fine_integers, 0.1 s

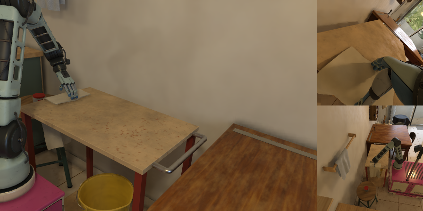R 697 126 817, 1 11 -99, 0 -99 -11, 81, tips 12 -16 100, 18 95 101, 4 87 103, -10 96 99, -24 93 82. Camera -100 -902 1304, 79 48 -38, 55 -83 10
69661,12583,81736,-30279,-59,-101,8060,1218,-1606,10021,1772,9480,10095,363,8725,10310,-1048,9579,9899,-2407,9348,8186

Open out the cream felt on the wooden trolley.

69680,10299,81236,-30174,-71,-102,8060,1224,-1610,10019,1777,9485,10094,358,10336,10051,-1038,9516,9945,-2360,9304,8228
